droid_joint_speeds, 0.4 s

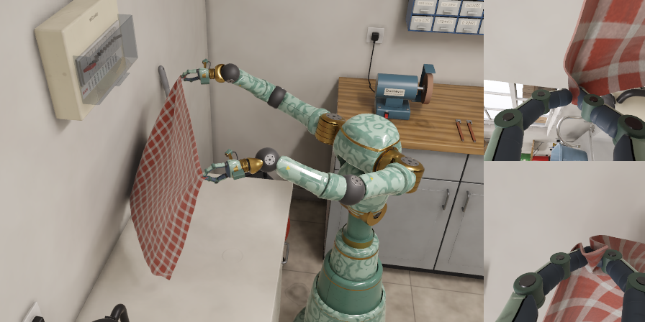R joints 105 88 -65 90 -141 54 11, 406 -562 1364, 80 -60 -5, -31 -35 -89, 0, tips 0 10 92, 0 15 95. L joints 106 8 -70 49 45 -38 44, 646 -17 1357, 94 -33 -10, -14 -10 -99, 0, tips 0 8 95, 0 0 92. Torso joints 437. Camera 1179 923 2169, -46 -67 -58, -82 57 -1

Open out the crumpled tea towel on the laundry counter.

[-0.37, 0.59, -0.59, 0.94, 0.40, 0.56, 0.90, 1.00, 0.000, 0.000, 0.000, 0.000, 0.000, 0.000, -0.53, 0.16, -0.29, 0.19, 0.27, -0.36, -0.09, 1.00, 0.000, 0.000, 0.000, 0.000, 0.000, 0.000, 0.006]
